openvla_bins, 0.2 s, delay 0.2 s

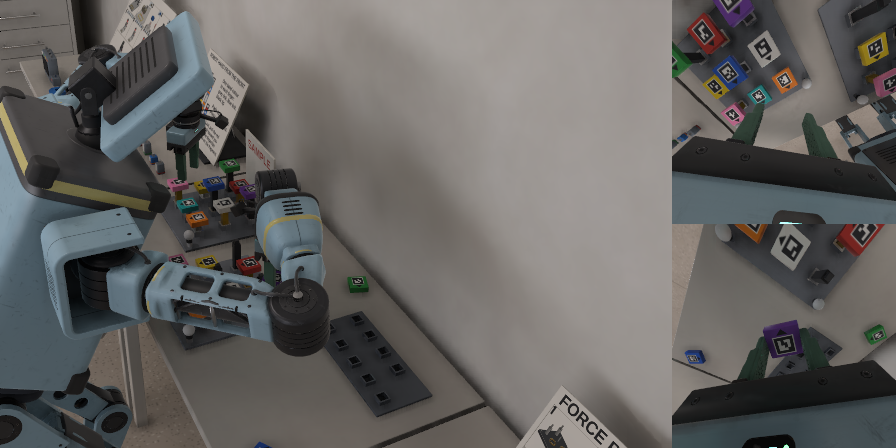R -124 106 1550, -6 83 55, 25 -52 82, 43. L -353 -131 1844, -7 83 55, -29 51 -81, 54. Base. Camera 1114, 6 -83 -55

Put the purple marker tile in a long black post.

122 117 139 129 103 111 85 128 128 128 128 128 128 126 128 128 128
